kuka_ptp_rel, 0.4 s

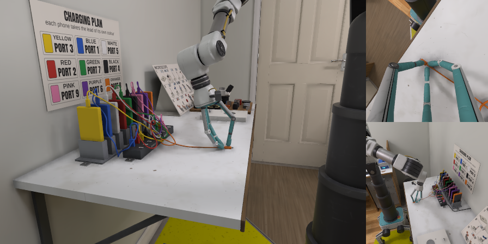R joints 73 40 -126 111 76 -61 65, 320 -189 14, -33 -7 -94, 93 17 -34, 12, tips 0 -16 200, 9 5 199, -9 6 199. Torso joints 513. Base. Camera 214 562 286, 30 -92 -25, -95 -30 -2

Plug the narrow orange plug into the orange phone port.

PTP_REL {A1 -0.22, A2 0.23, A3 0.04, A4 0.32, A5 -0.41, A6 -0.05, A7 0.25}
GRIP(8.9)
SET_index({index_x -2.0, index_y -0.8, index_z 0.9})
SET_middle({middle_x 2.3, middle_y -1.3, middle_z 0.0})
